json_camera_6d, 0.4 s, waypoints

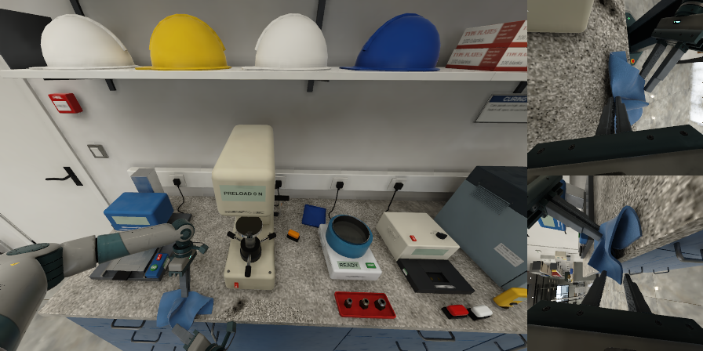R -288 548 610, -79 12 60, 38 86 33, 40. L -305 457 688, -2 99 16, -2 16 -99, 5. Camera 1658, 0 -83 -56
{"right": {"position": [-0.288, 0.548, 0.610], "rotation": [0.479, -0.494, 0.726, 0.382, 0.861, 0.334], "gripper": 0.040}, "left": {"position": [-0.305, 0.457, 0.688], "rotation": [1.000, 0.020, -0.017, -0.020, 0.155, -0.988], "gripper": 0.005}}

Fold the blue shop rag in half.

{"right": {"position": [-0.288, 0.548, 0.610], "rotation": [0.479, -0.494, 0.726, 0.383, 0.861, 0.334], "gripper": 0.000}, "left": {"position": [-0.305, 0.457, 0.689], "rotation": [1.000, 0.021, -0.019, -0.022, 0.157, -0.987], "gripper": 0.000}}
